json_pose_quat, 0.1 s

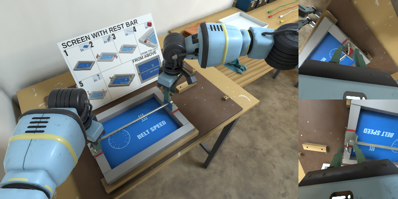R 576 15 986, 0 0 -100, -38 93 0, 37. L 544 352 985, 0 0 -100, 85 53 0, 37. Base. Camera 209 339 1532, 54 -34 -77, -55 -84 -2
{"right": {"position": [0.576, 0.015, 0.986], "rotation": [0.001, 0.192, -0.981, 0.001], "gripper": 0.037}, "left": {"position": [0.544, 0.352, 0.985], "rotation": [0.002, -0.483, -0.876, 0.000], "gripper": 0.037}, "base": [0.000, 0.000, 0.000]}

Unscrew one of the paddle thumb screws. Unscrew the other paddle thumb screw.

{"right": {"position": [0.576, 0.014, 0.986], "rotation": [0.001, -0.029, -1.000, 0.001]}, "left": {"rotation": [0.002, -0.661, -0.750, -0.001]}}
